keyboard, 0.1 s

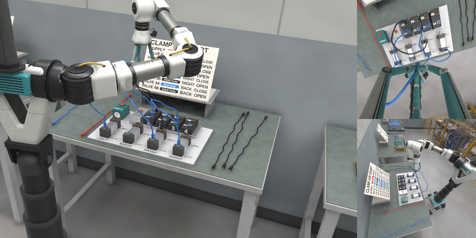R -138 598 1482, -2 100 0, 38 0 -92, 3, tips 0 -9 200, 5 4 199, -7 5 200. Base. Camera 1803, 2 48 87, 100 -5 0

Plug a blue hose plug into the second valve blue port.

> d11 f2 w15 q3 j2 x3
